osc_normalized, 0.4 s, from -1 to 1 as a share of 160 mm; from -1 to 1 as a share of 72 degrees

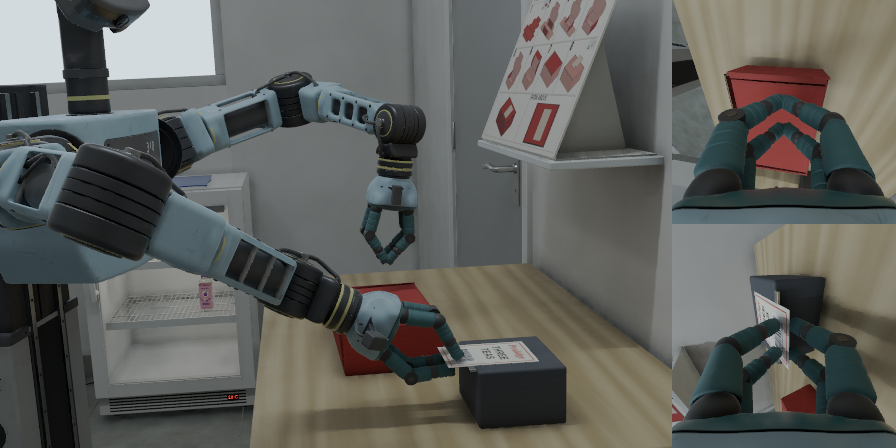R 574 -140 78, 86 19 -47, -46 -10 -88, 7, tips 18 -11 131, 19 12 131, -19 11 131, -19 -10 131. L 467 196 136, -14 -3 -99, 96 26 -14, 0, tips 18 3 129, 19 -6 130, -19 -5 131, -19 4 131. Base. Camera 598 -1108 433, -16 97 -18, 99 15 -5

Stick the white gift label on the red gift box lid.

[0.000, 0.000, 0.000, 0.000, 0.000, 0.000, 1.00, 0.000, 0.032, 0.000, 0.000, -0.029, 0.000, 0.000, 0.001, -0.005, 0.000, 0.001, -0.005, 0.000, 0.000, 0.000, 0.000, 0.000, 0.000, 1.00, 0.000, 0.000, 0.000, 0.000, 0.000, 0.000, 0.000, 0.000, 0.000, 0.000, 0.000, 0.000, 0.000, 0.000, 0.000]
